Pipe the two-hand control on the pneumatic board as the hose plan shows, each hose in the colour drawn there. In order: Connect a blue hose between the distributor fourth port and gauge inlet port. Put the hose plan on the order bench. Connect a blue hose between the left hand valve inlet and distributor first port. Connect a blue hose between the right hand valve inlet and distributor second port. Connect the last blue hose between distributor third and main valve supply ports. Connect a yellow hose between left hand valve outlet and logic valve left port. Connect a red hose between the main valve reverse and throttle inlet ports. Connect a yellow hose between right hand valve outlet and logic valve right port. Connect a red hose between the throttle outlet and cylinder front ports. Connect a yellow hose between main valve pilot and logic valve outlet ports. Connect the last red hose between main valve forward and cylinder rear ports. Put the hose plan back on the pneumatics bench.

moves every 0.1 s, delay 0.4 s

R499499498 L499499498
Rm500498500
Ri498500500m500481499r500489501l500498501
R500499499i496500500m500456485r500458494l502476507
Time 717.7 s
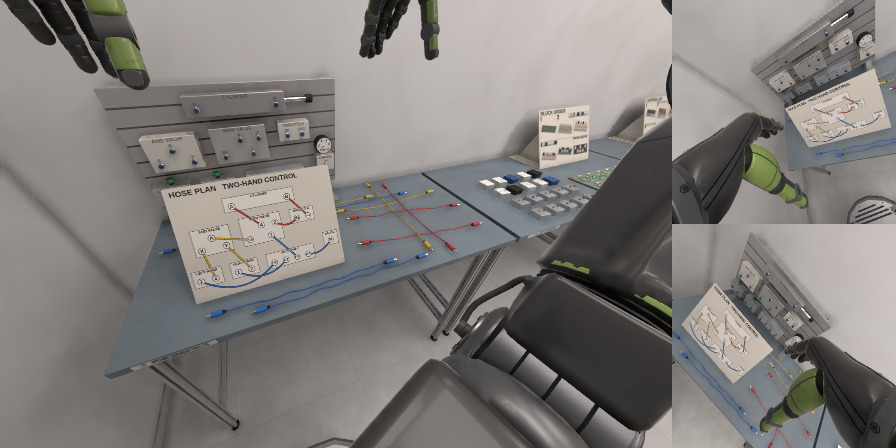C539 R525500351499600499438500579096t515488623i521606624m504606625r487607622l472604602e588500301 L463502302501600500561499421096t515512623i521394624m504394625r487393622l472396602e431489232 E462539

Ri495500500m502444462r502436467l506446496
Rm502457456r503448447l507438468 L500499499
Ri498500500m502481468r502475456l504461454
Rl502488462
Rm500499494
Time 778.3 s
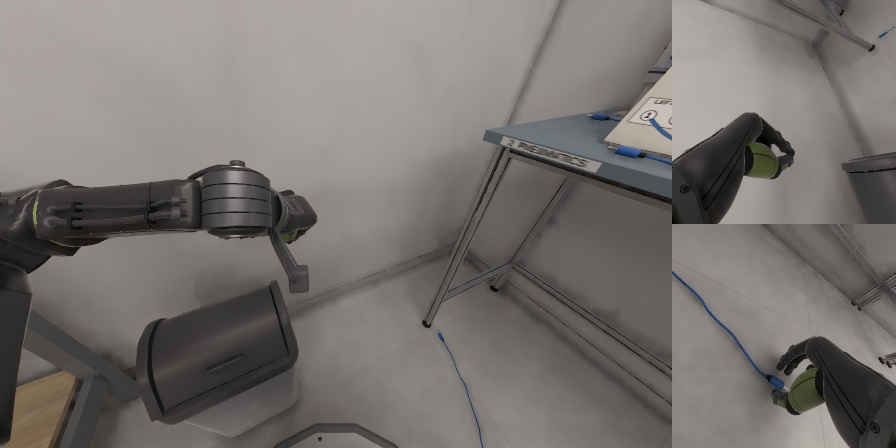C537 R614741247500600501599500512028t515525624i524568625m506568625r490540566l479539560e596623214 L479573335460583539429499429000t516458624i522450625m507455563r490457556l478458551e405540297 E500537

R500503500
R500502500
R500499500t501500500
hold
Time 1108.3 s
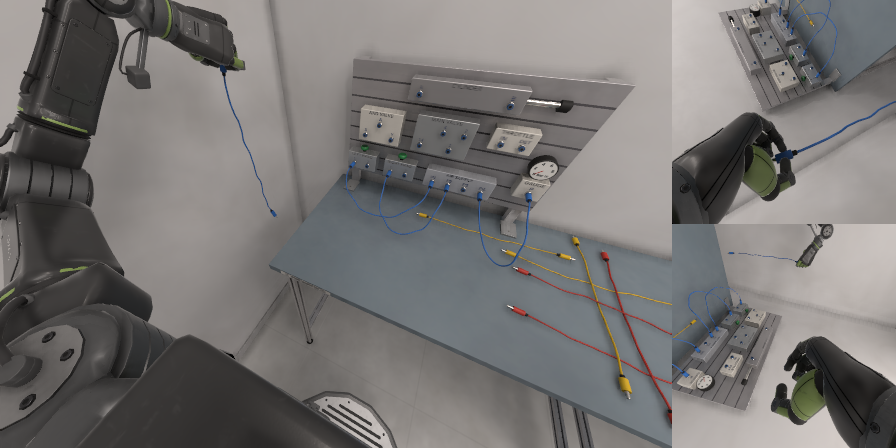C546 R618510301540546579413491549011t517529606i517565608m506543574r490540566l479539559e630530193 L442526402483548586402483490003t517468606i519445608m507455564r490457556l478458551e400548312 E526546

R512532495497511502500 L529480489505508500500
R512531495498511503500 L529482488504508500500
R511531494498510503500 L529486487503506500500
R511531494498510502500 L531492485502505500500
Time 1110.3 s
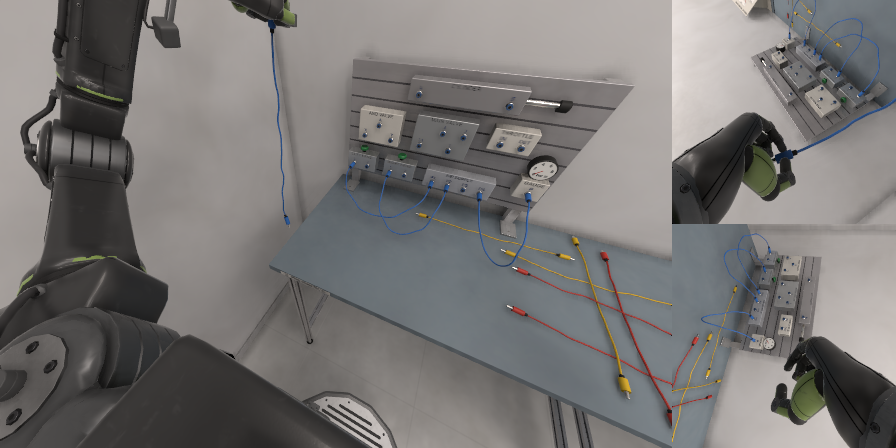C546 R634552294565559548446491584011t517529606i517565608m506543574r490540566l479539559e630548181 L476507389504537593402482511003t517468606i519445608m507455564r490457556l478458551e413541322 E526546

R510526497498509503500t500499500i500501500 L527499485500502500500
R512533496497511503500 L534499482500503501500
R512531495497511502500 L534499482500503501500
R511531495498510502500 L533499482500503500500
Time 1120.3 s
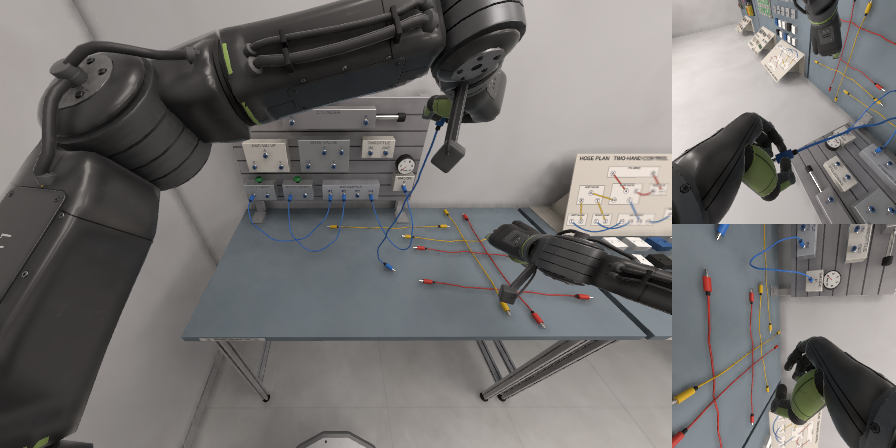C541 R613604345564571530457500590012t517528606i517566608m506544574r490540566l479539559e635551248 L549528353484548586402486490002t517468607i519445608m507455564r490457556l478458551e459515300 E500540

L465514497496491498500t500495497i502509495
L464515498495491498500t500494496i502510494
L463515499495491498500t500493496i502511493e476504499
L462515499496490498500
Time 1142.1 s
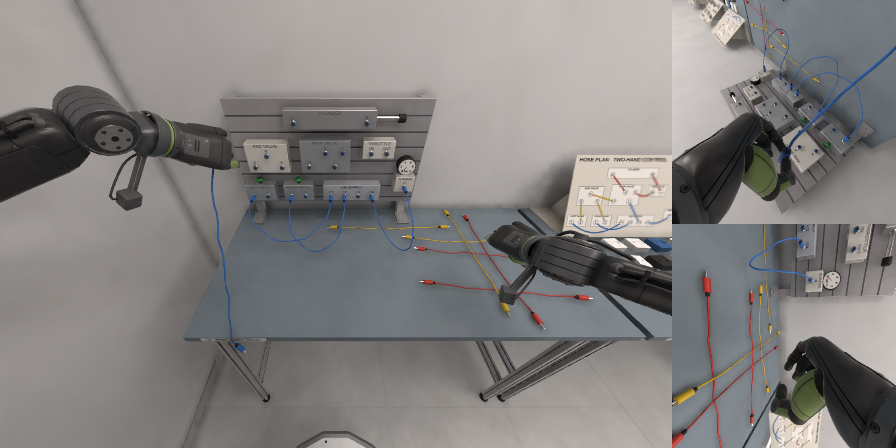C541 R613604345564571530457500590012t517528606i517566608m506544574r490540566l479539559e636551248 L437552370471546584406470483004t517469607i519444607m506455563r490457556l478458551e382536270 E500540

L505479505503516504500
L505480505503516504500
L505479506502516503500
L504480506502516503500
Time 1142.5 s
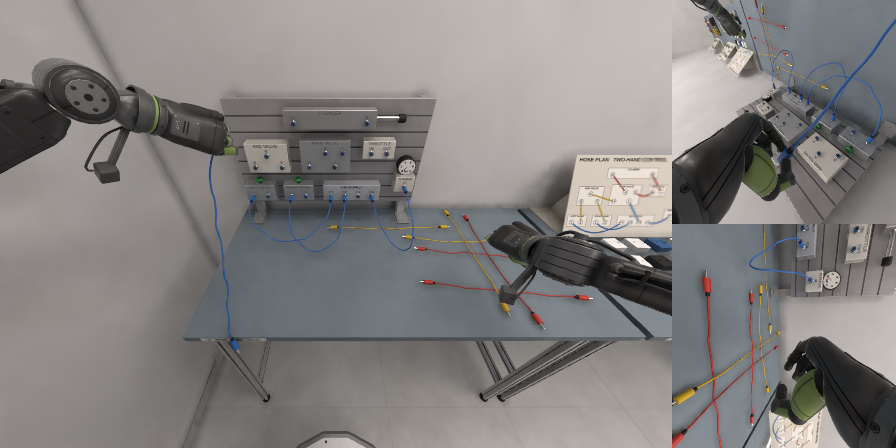C541 R613604345564571530457500590012t517528606i517566608m506544574r490540566l479539559e636551248 L440544372490543590406466506004t517469607i519445607m506455563r490457556l478458551e383535272 E500540

L504481505502515503500
L504483504502513503500
L503486502502510502500
L502491500501507501500
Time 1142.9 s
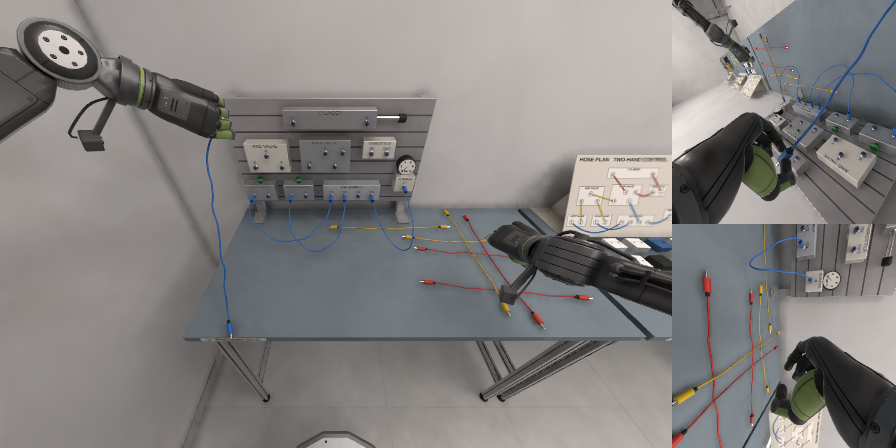C541 R613604345564571530457500590012t517528606i517566608m506544574r490540566l479539559e636551248 L443535375510540591412461526004t517469607i519445607m506455563r490457556l478458551e387534278 E500540

L501495499t499498498i501504498
L500498499500501500500
hold
hold
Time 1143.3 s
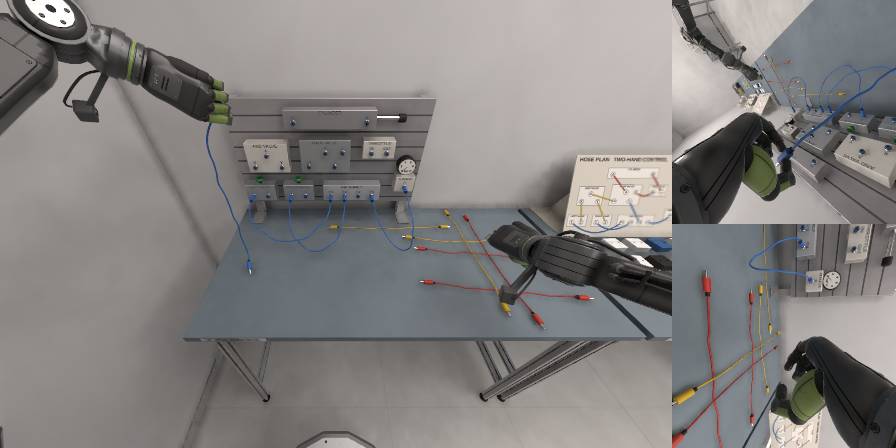C541 R613604345564571530457500590012t517528606i517566608m506544574r490540566l479539559e636551248 L446529377526538589420457542004t517469607i519445607m506455563r490457556l478458551e393532284 E500540

hold
hold
hold
hold
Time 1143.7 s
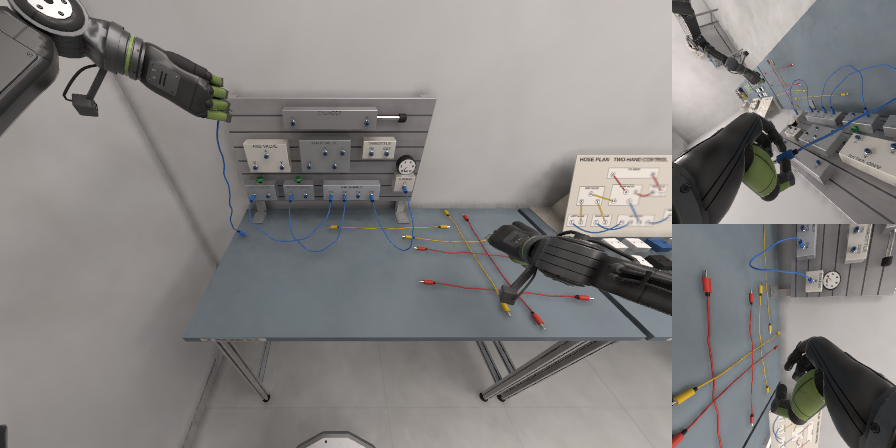C541 R613604345564571530457500590012t517528606i517566608m506544574r490540566l479539559e636551248 L446528377529538588421457544004t516469607i519445607m506455563r490457556l478458551e394532285 E500540

hold
hold
hold
hold
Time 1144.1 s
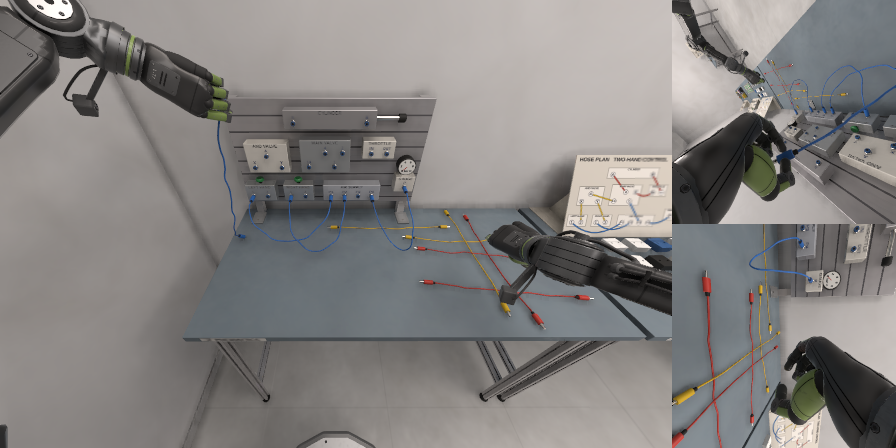C541 R613604345564571530457500590012t517528606i517566608m506544574r490540566l479539559e636551248 L446528377529538588421457544003t516469607i519445607m506455563r490457556l478458551e394532285 E500540

hold
hold
hold
hold
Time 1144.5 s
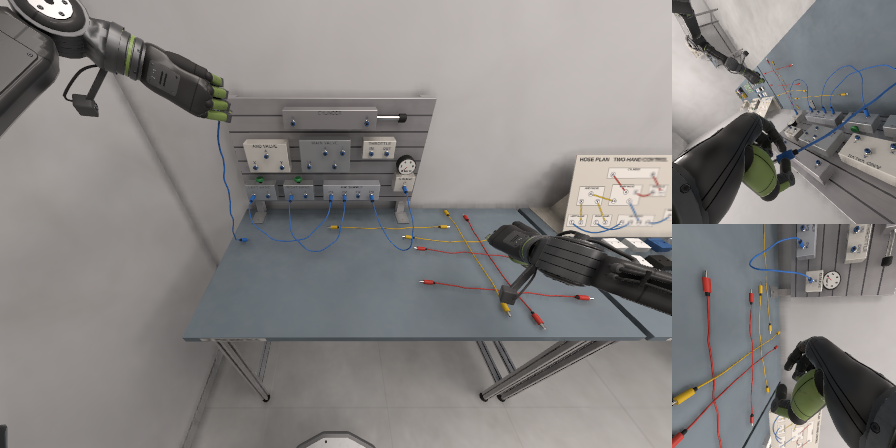C541 R613604345564571530457500590012t517528606i517566608m506544574r490540566l479539559e636551248 L446528377529538588421457544003t516469607i519445607m506455563r490457556l478458551e394532285 E500540

hold
hold
hold
hold
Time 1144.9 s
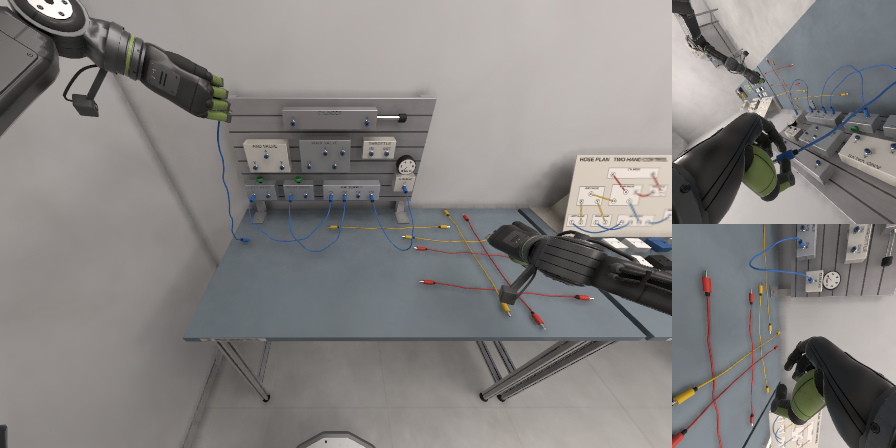C541 R613604345564571530457500590012t517528606i517566608m506544574r490540566l479539559e636551248 L446528377529538588421457544003t516469607i519445607m506455563r490457556l478458551e394532285 E500540

hold
hold
hold
hold
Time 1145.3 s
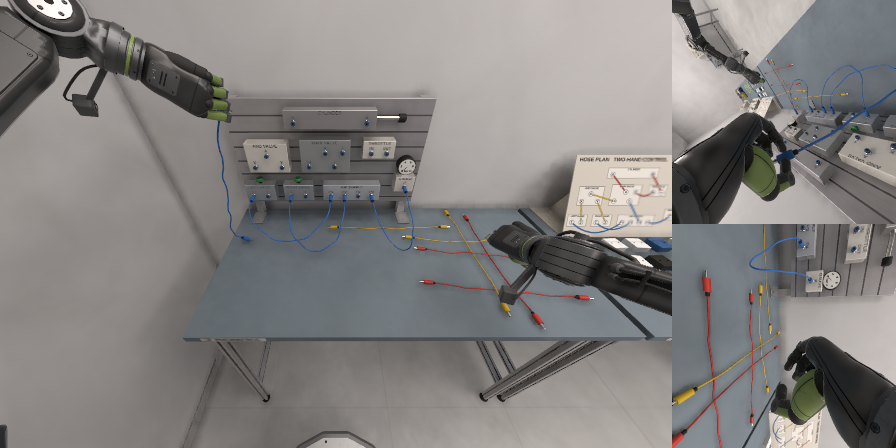C541 R613604345564571530457500590012t517528606i517566608m506544574r490540566l479539559e636551248 L446528377529538588421457544003t516469607i519445607m506455563r490457556l478458551e394532285 E500540

Lt500497498i500503499
hold
hold
hold
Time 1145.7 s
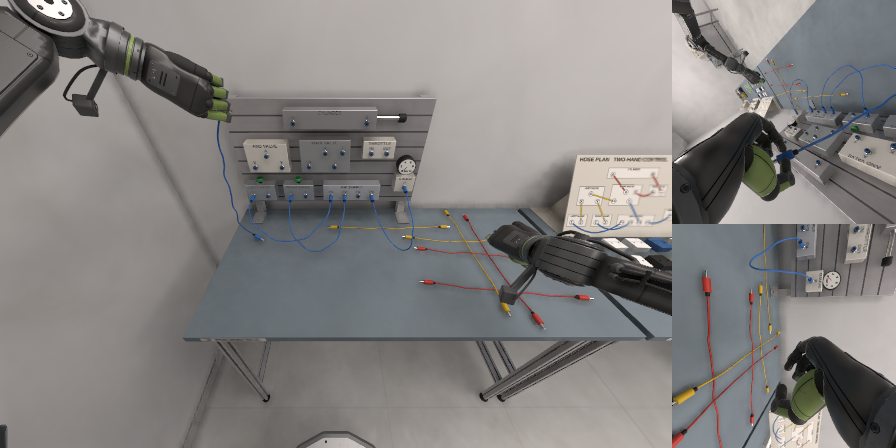C541 R613604345564571530457500590012t517528606i517566608m506544574r490540566l479539559e636551248 L446528377529538588421457544003t516469607i519445607m506455563r490457556l478458551e394532285 E500540

hold
hold
hold
hold
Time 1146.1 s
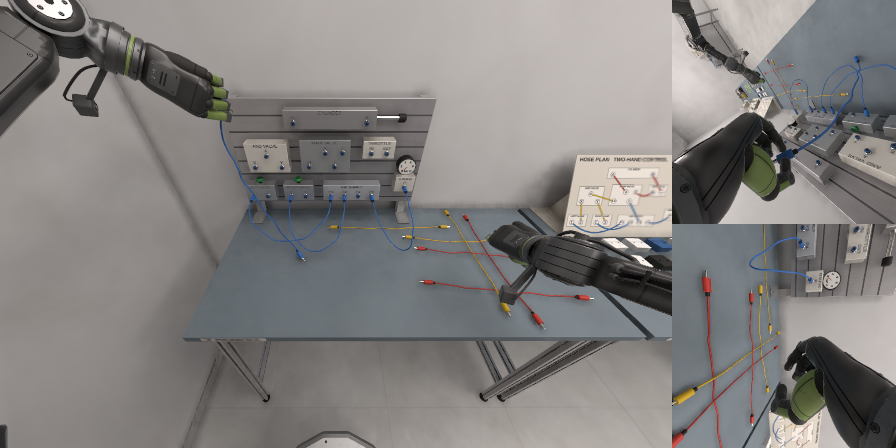C541 R613604345564571530457500590012t517528606i517566608m506544574r490540566l479539559e636551248 L446528377529538588421457544003t517468607i519444608m506455563r490457556l478458551e394532285 E500540

Lt500499498i501505497
hold
hold
hold
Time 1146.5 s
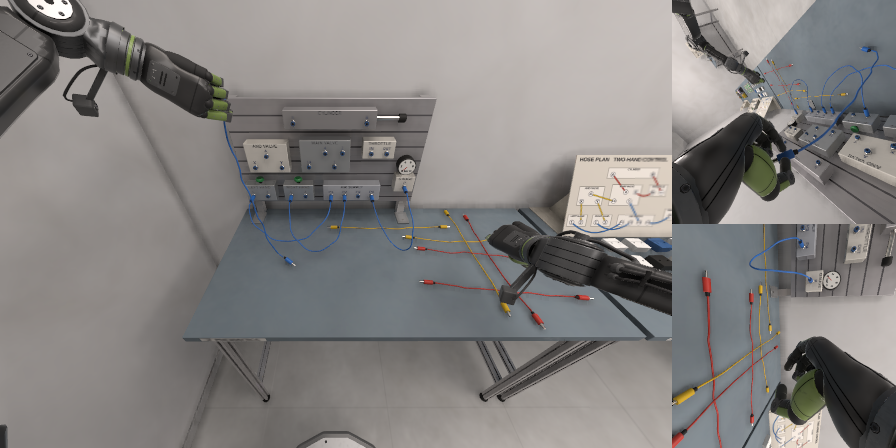C541 R613604345564571530457500590012t517528606i517566608m506544574r490540566l479539559e636551248 L446528377529538588421457544003t517468607i519444608m506455563r490457556l478458551e394532285 E500540

hold
L505499497
L511499494500501500500e501496499
L518499491500502500500
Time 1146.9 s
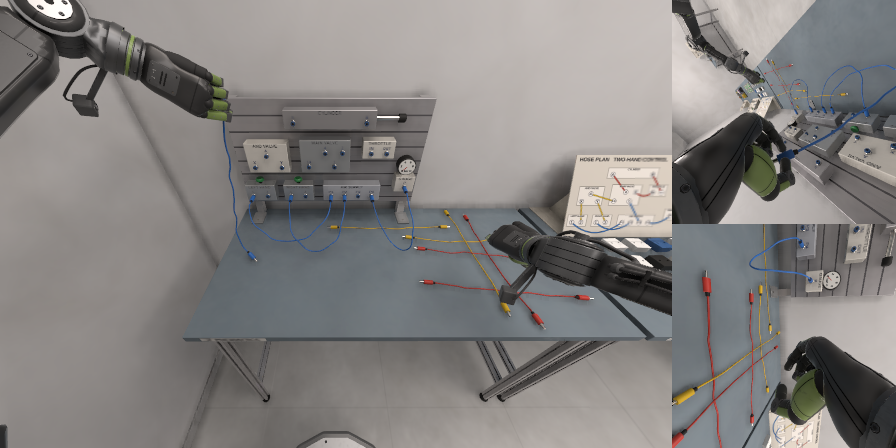C541 R613604345564571530457500590012t517528606i517566608m506544574r490540566l479539559e636551248 L446528377529538588421457544003t517468606i519444608m506455563r490457556l478458551e394532285 E500540

L523498489
L528498487500502500500
L529498487500503500500
L529499487501503500500
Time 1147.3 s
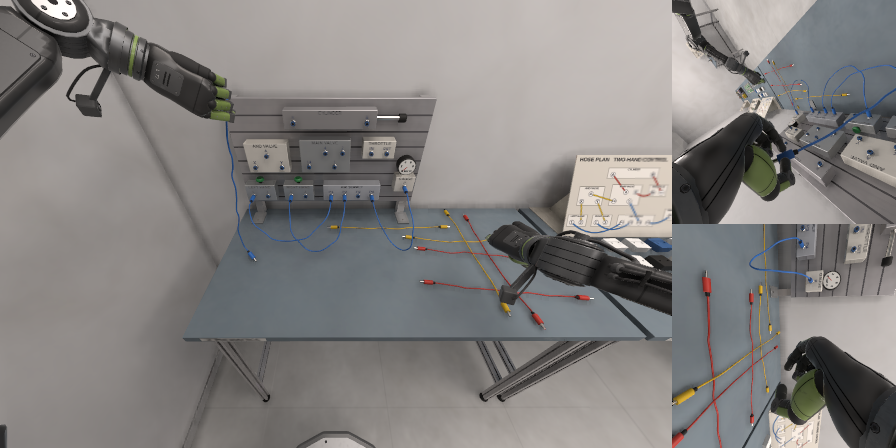C541 R613604345564571530457500590012t517528606i517566608m506544574r490540566l479539559e637551248 L448528377529538588421457545003t517468606i519444608m506455563r490457556l478458551e395531285 E500540

L529499486500503500500e504495502
L529498486500503500500
L529498487500503500500
L530501487
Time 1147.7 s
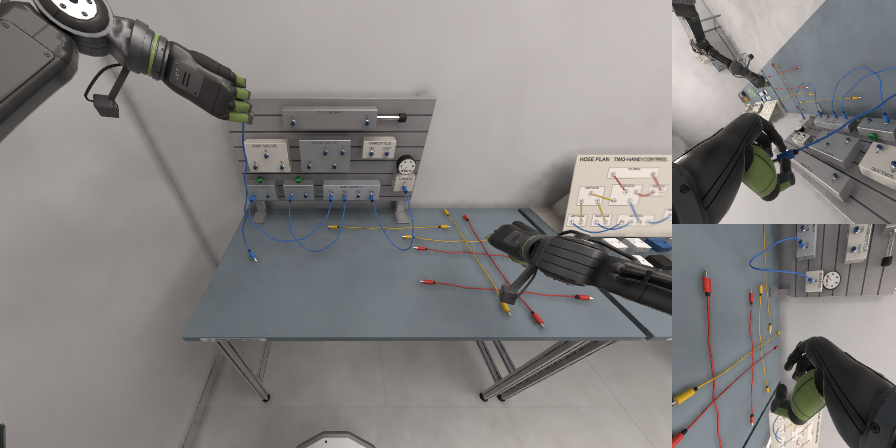C541 R613604345564571530457500590012t517528606i517566608m506544574r490540566l479539559e636551248 L460527372532538587423457547003t517468606i519444608m506455563r490457556l478458551e395530285 E500540

L530502488500502499500
L529505489e508496505
L528508490501502500500
L529508490501502500500
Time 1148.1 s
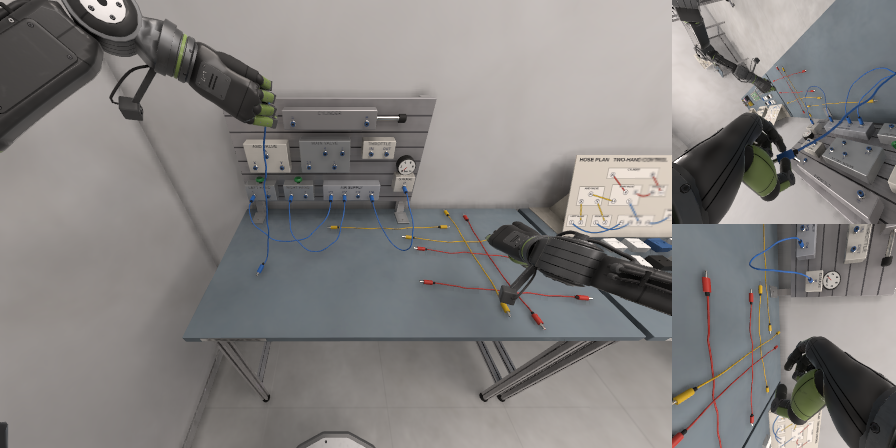C541 R613604345564571530457500590012t517528606i517566608m506544574r490540566l479539559e636551248 L472527367535538586425457550003t517468606i519444608m506455563r490457556l478458551e397528286 E500540

L529508491500502500500
L529508492500502500500e513495508
L530508491
L529507491500502499500
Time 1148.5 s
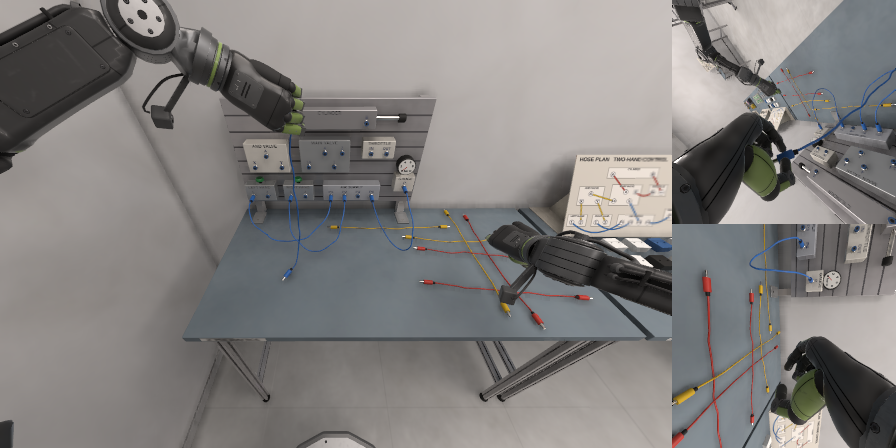C541 R613605345563571530457500590012t517528606i517566608m506544574r490540566l479539559e636551248 L485529363537538585426457552003t517468606i519444608m506455563r490457556l478458551e401527289 E500540

L528508491
L526512493499501500500
L525517495e516497508
L524520497499500500500
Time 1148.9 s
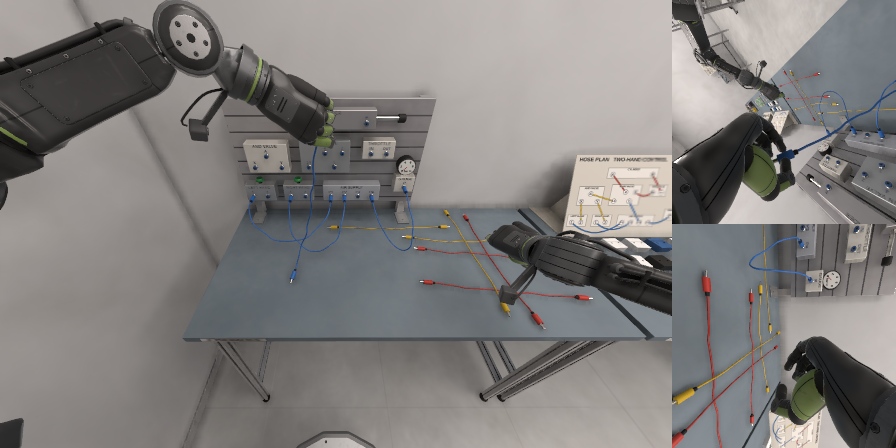C541 R613605345563571530457500590012t517528606i517566608m506544574r490540566l479539559e636551248 L500534359539538584428456554003t517468606i519444608m506455563r490457556l478458551e406525292 E500540

L523520497498499500500
L523521497498499500500
L523520496498499500500
L523520496498499500500e520499508
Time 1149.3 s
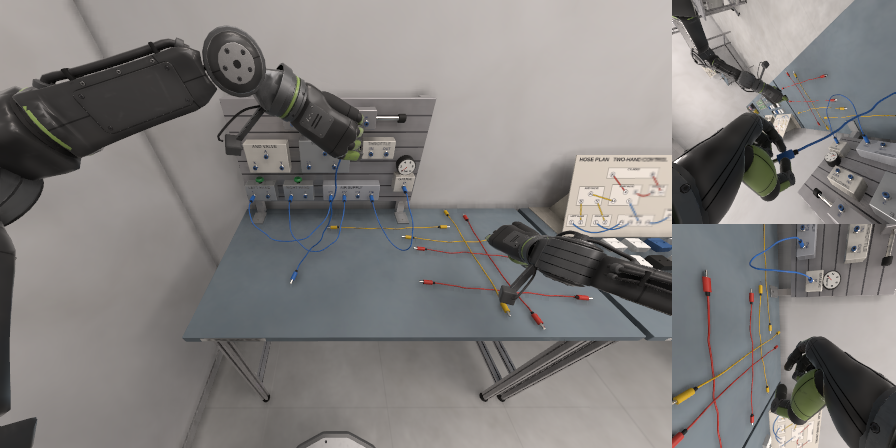C541 R613605345563571530457500590012t517528606i517566608m506544574r490540566l479539559e636551248 L512540357541539583429457555003t517468606i519444608m506455563r490457556l478458551e412524296 E500540

L523520497498499500500
L523519497
L523520497498500500500
L523520497498500500500
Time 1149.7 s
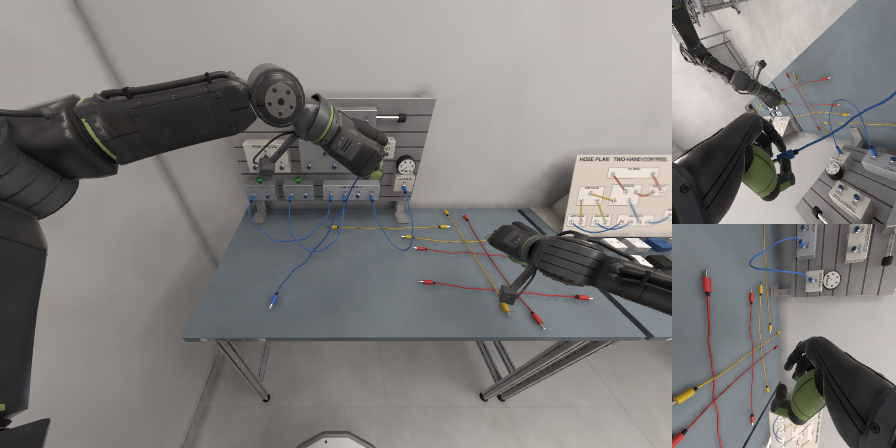C541 R613604345563571530457500590012t517528606i517566608m506544574r490540566l479539559e636551248 L522549356539541582428459556003t517468606i519444608m506455563r490457556l478458551e419525299 E500540

L522520498498499500500e524501506
L521519497
L519516497499499500500
L514512498
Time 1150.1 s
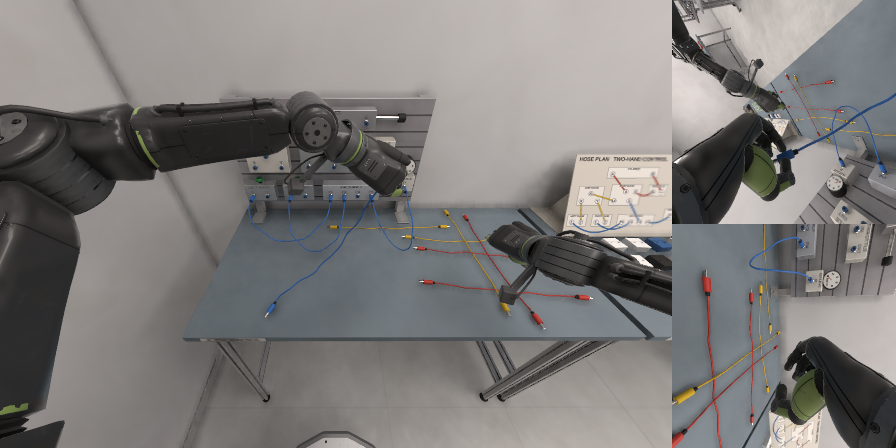C541 R613604345563571530457500590012t517528606i517566608m506544574r490540566l479539559e636551248 L531557356538543581427460556003t517468606i519444608m506455563r490457556l478458551e428525303 E500540

L509508498499500500500
hold
hold
hold
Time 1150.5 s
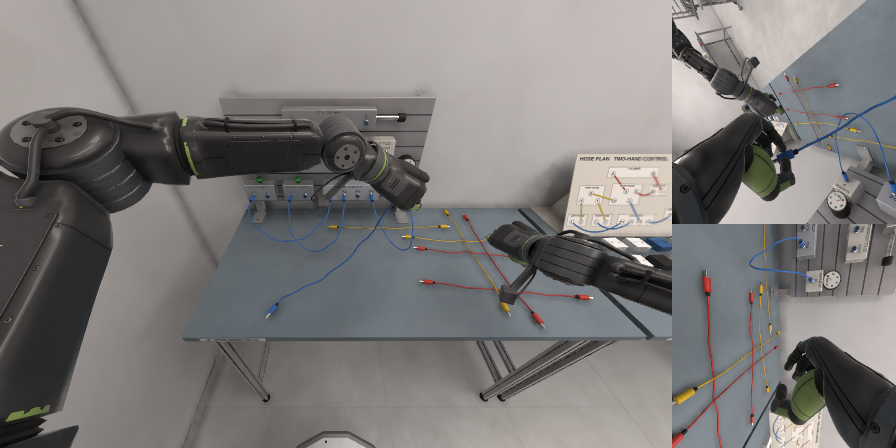C541 R613604345563571530457500590012t517528606i517566608m506544574r490540566l479539559e636551248 L542566355537546580427461556003t517468606i519444608m506455563r490457556l478458551e437526305 E500540

hold
hold
hold
hold
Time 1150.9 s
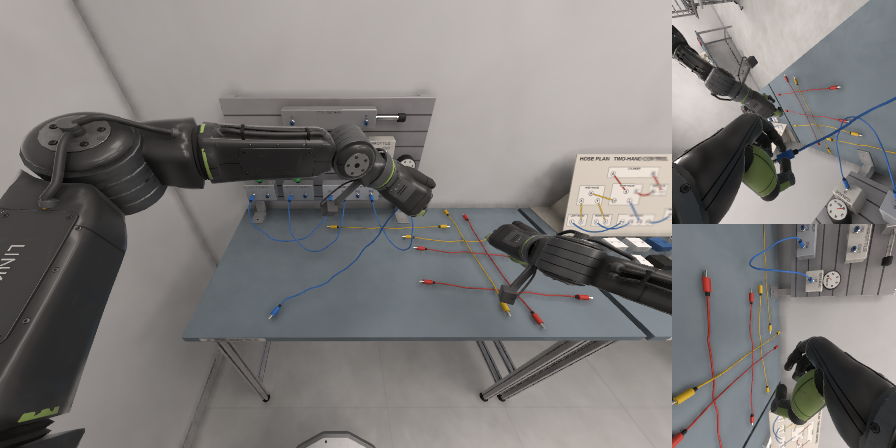C541 R613604345563571530457500590012t517528606i517566608m506544574r490540566l479539559e636551248 L545569355537547580427462556003t517468606i519444608m506455563r490457556l478458551e439527306 E500540

hold
hold
hold
hold
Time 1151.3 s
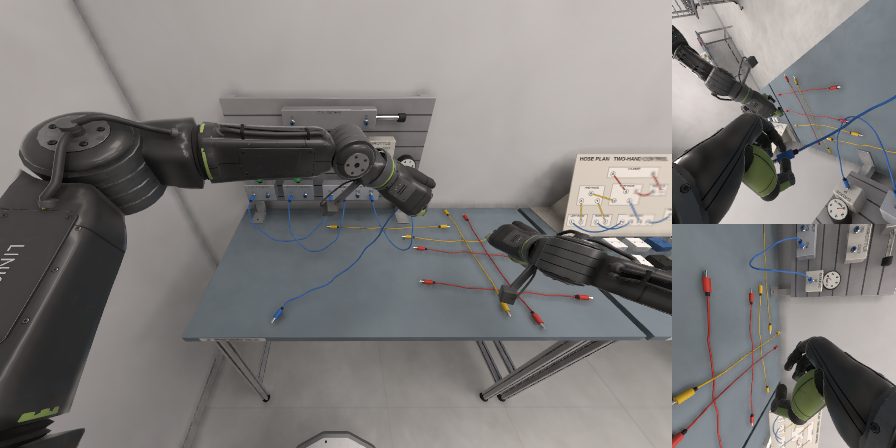C541 R613604345563571530457500590012t517528606i517566608m506544574r490540566l479539559e636551248 L545569355537547580427462556003t517468606i519444608m506455563r490457556l478458551e439527306 E500540

hold
hold
hold
hold
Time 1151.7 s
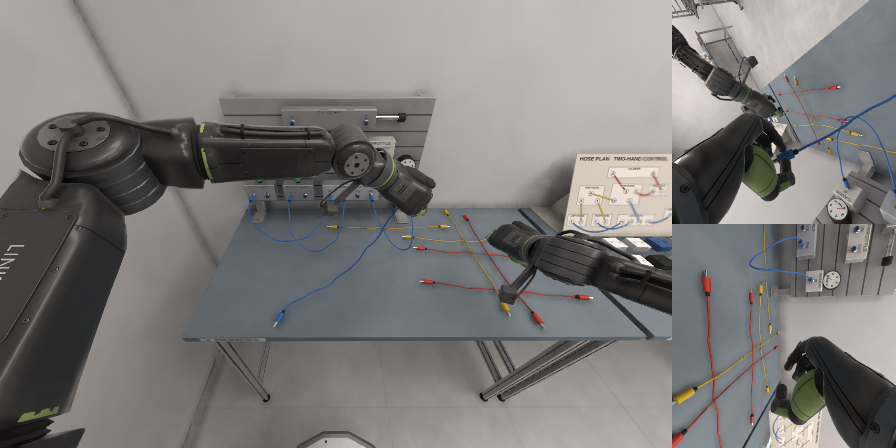C541 R613604345563571530457500590012t517528606i517566608m506544574r490540566l479539559e636551248 L545569355537547580427462557003t517468606i519444608m506455563r490457556l478458551e439527306 E500540

hold
hold
hold
hold
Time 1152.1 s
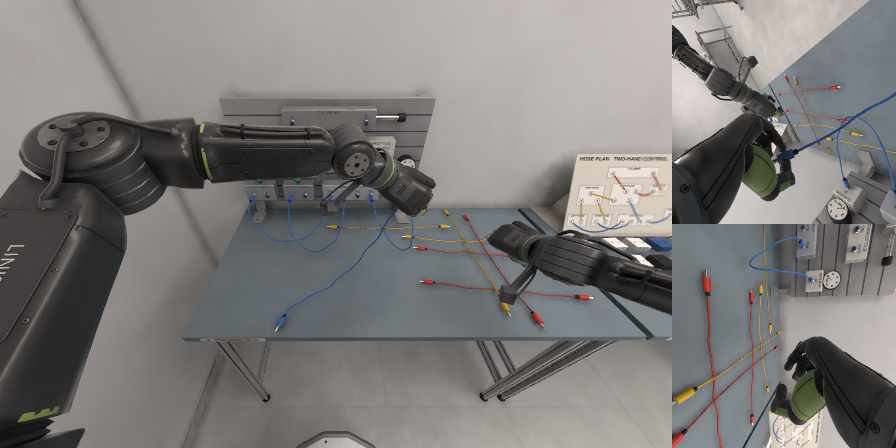C541 R613604345563571530457500590012t517528606i517566608m506544574r490540566l479539559e636551248 L545569355537547580427462557003t517468606i519444608m506455563r490457556l478458551e439527306 E500540

hold
hold
hold
hold
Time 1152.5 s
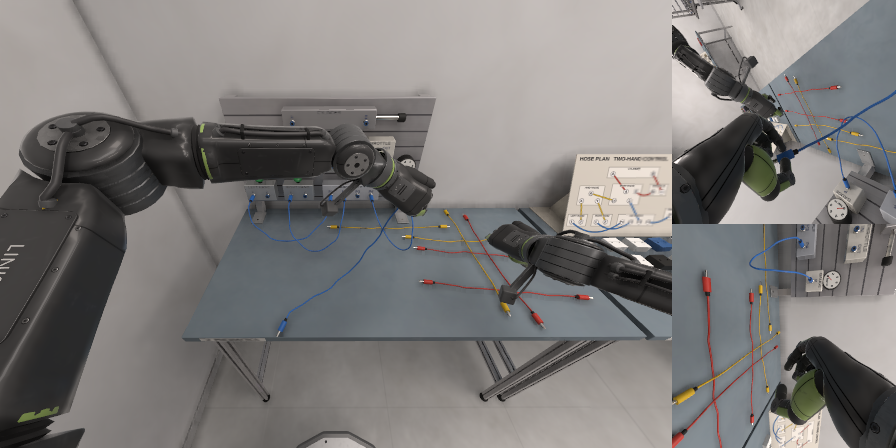C541 R613604345563571530457500590012t517528606i517566608m506544574r490540566l479539559e636551248 L545569355537547580427462557003t517468606i519444608m506455563r490457556l478458551e439527306 E500540

hold
hold
hold
hold
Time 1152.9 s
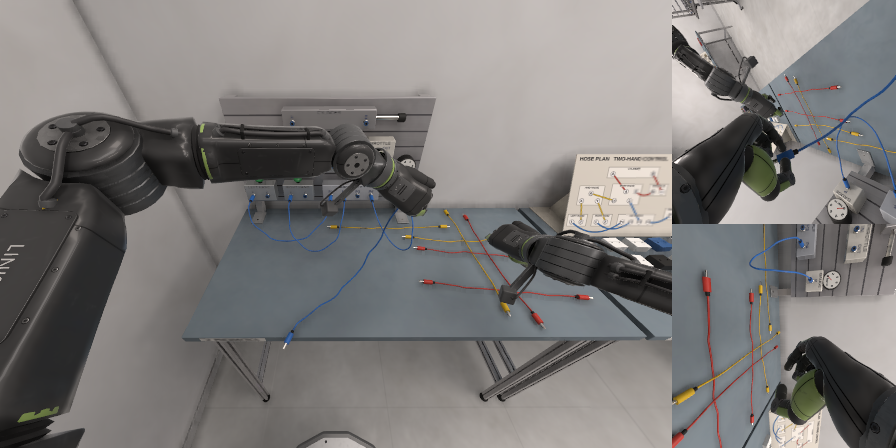C541 R613604345563571530457500590012t517528606i517566608m506544574r490540566l479539559e636551248 L545569355537547580427462556003t517468606i519444608m506455563r490457556l478458551e439527306 E500540

hold
hold
hold
hold
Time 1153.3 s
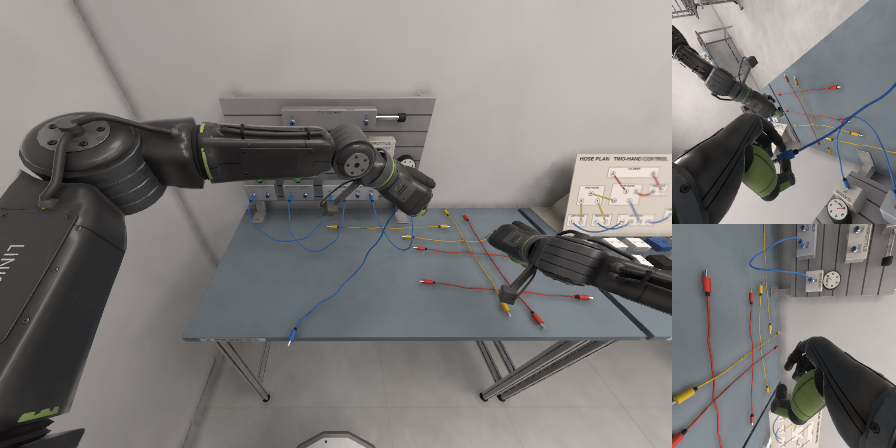C541 R613604345563571530457500590012t517528606i517566608m506544574r490540566l479539559e636551248 L545569355537547580427462557003t517468606i519444608m506455563r490457556l478458551e439527306 E500540

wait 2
B501499500
B507495500
L499498499 B518486500
B530476501
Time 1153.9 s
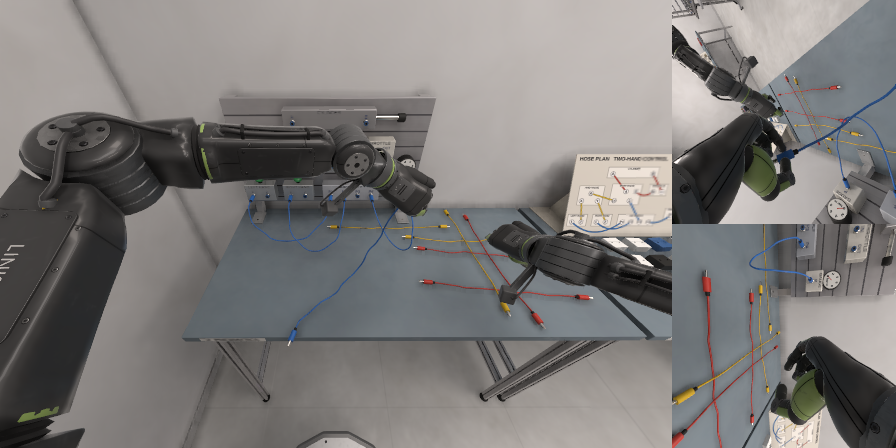C541 R613604345563571530457500590012t517528606i517566608m506544574r490540566l479539559e636551248 L545569355537547580427462557003t517468606i519444608m506455563r490457556l478458551e439527306 E500540

B539469501
B543466501
B543466500
B537470500
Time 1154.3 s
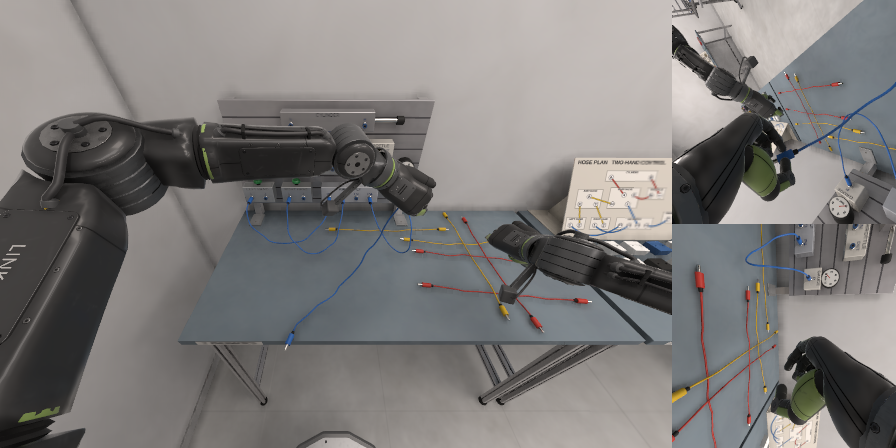C540 R614603346564571530457500590012t517528606i517566608m506544574r490540566l479539559e638551250 L545568356537546580427462556003t517468606i519444608m506455563r490457556l478458551e441527308 E500540

B529477500
B516487501
hold
hold
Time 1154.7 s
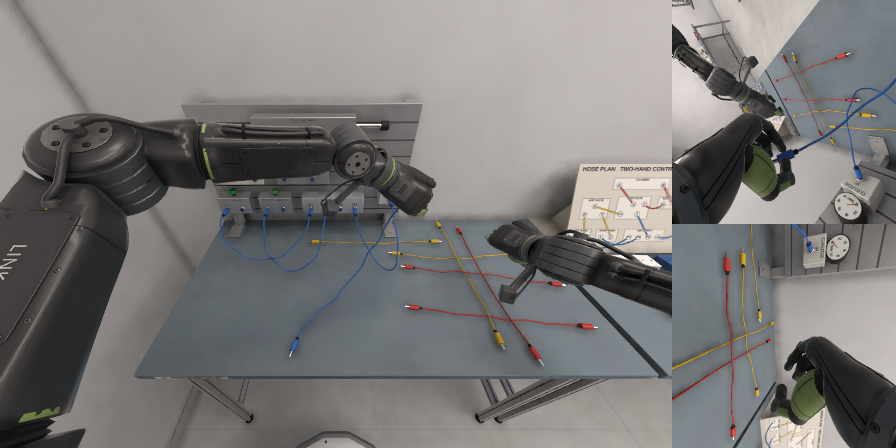C541 R613605345563572530457500590012t517528606i517566608m506544574r490540566l479539559e635551247 L545569355537548580427462557003t517468606i519444608m506455563r490457556l478458551e439527305 E500540

hold
hold
hold
hold
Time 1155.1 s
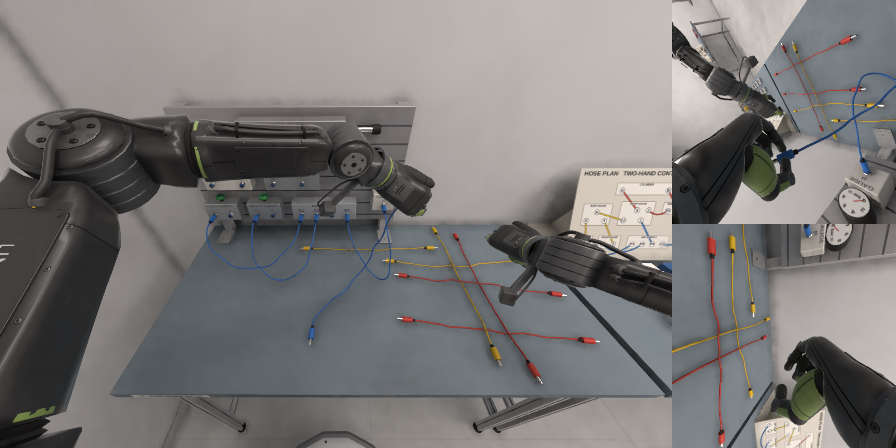C541 R612604343563571530457500590012t517528606i517566608m506544574r490540566l479539559e635551246 L544568354537547580427462556003t517468606i519444608m506455563r490457556l478458551e437526304 E500540

hold
hold
hold
hold
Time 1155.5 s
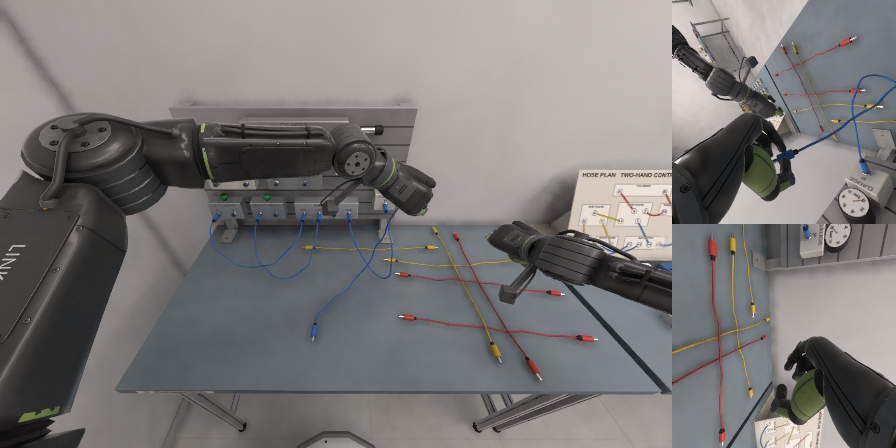C541 R613604345563571530457500590012t517528606i517566608m506544574r490540566l479539559e636551248 L545569355537547580427462557003t517468606i519444608m506455563r490457556l478458551e440527306 E500540

hold
L503506499499499500500
L505514497498499501500
L508521495496498501500
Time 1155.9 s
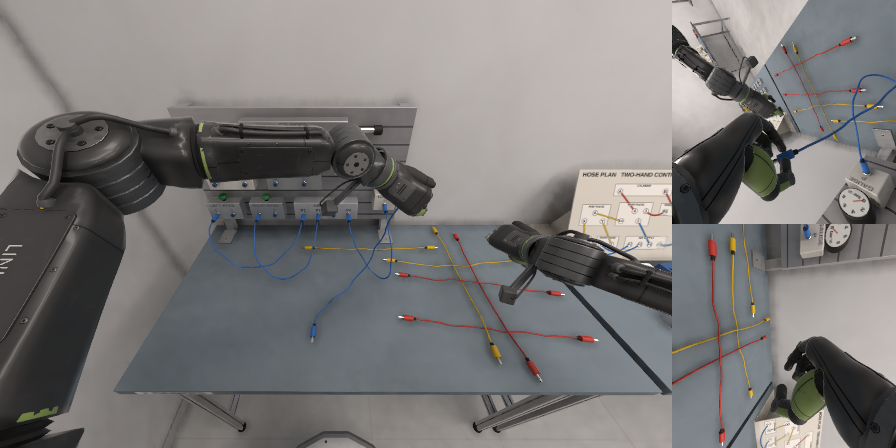C541 R613604345564571530457500590012t517528606i517566608m506544574r490540566l479539559e636551248 L545568355537547580427462556003t517468606i519444608m506455563r490457556l478458551e439527306 E500540

L510527494495497501500
L512532493495497502500e521507503
L514533493495497502500
L514534492494496502500
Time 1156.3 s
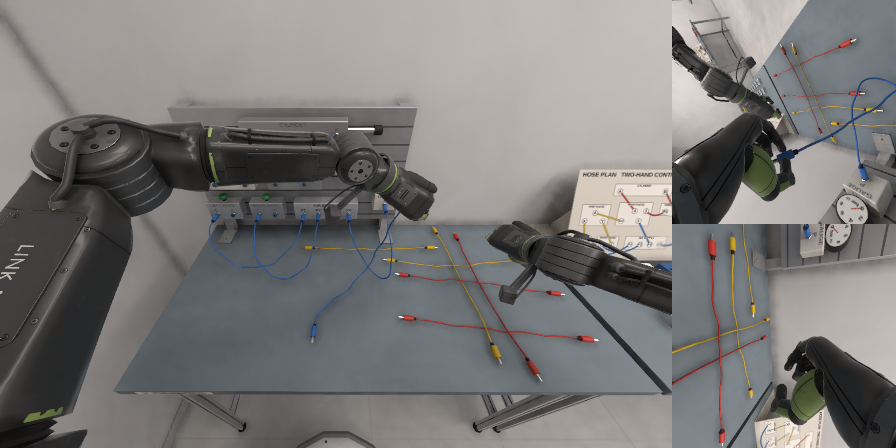C541 R613604345563571530457500590012t517528606i517566608m506544574r490540566l479539559e636551248 L547573354536549579427462556003t517468606i519444608m506455563r490457556l478458551e441528306 E500540

L514534493494496501500
L513534493495497501500e520523505
L512534492494497502500e517532505
L509532492492496502500e513540505
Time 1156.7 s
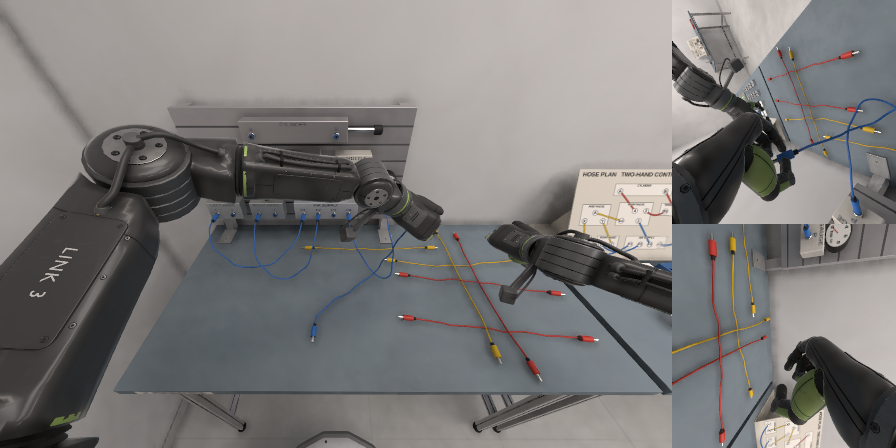C541 R613604345563571530457500590012t517528606i517566608m506544574r490540566l479539559e636551248 L552587352531556577425465556003t517468606i519444608m506455563r490457556l478458551e449531308 E500540

L506531492489496501500e510544504
L503529493487496501500e508544501
L501530493486496501500e509544499
L501530493486496501500e511540496
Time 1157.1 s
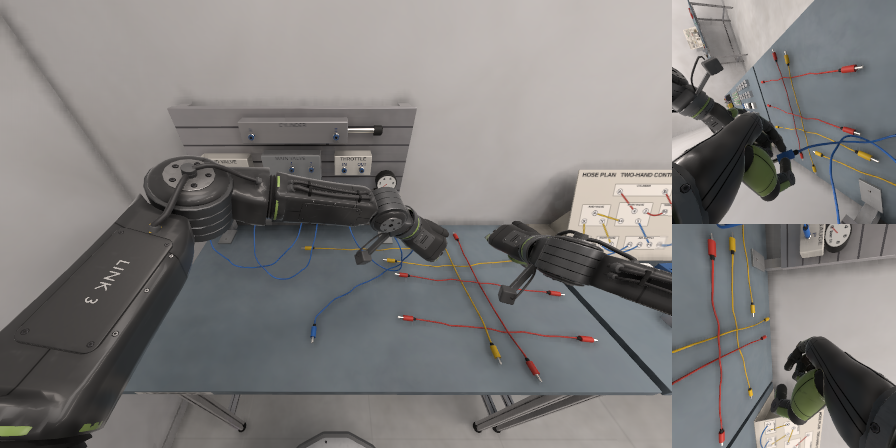C541 R613604345563571530457500590012t517528606i517566608m506544574r490540566l479539559e636551248 L558602349525564572423468555003t517468606i519444608m506455563r490457556l478458551e457540309 E500540

L502528493486496501500
L502528493486496501500
L501530494486496501500
L501528493486497501500
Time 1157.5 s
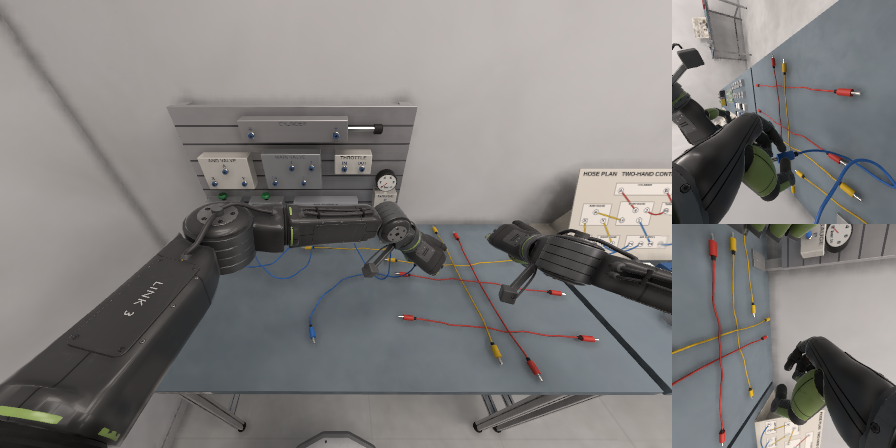C541 R613604345563571530457500590012t517528606i517566608m506544574r490540566l479539559e636551248 L559614347520576562420476555003t517468606i519444608m506455563r490457556l478458551e460558310 E500540

L500529493486497501500
L498529495487498501500
L496527496488499501500
L496521497491499501500
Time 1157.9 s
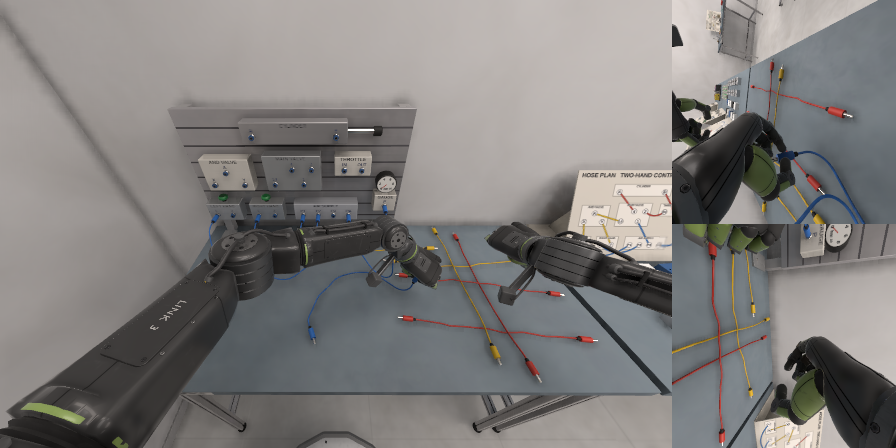C541 R613605345564571530457500590012t517528606i517566608m506544574r490540566l479539559e636551248 L560631343515589543417488554003t517468606i519444608m506455563r490457556l478458551e465571307 E500540

L497514497494500500500
L498506498497500500500
L498501498
hold
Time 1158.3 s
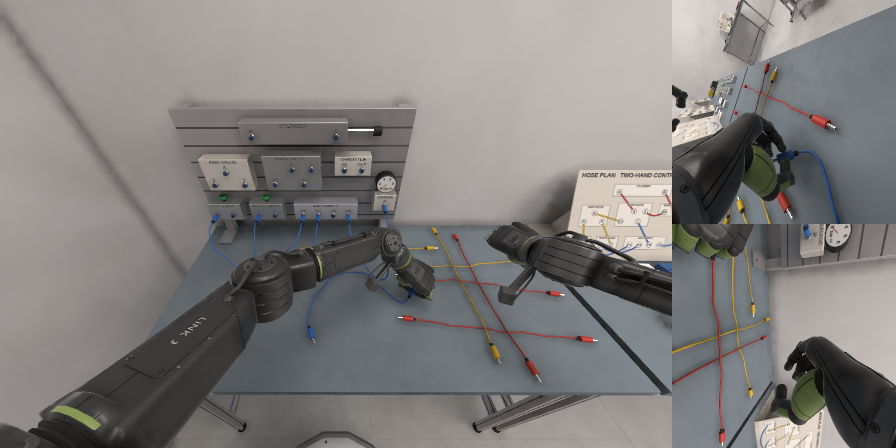C541 R613605345563571530457500590012t517528606i517566608m506544574r490540566l479539559e636551248 L560642341513595527416496554003t517468606i519444608m506455563r490457556l478458551e473580303 E500540

hold
hold
hold
Lt501496499i500503500
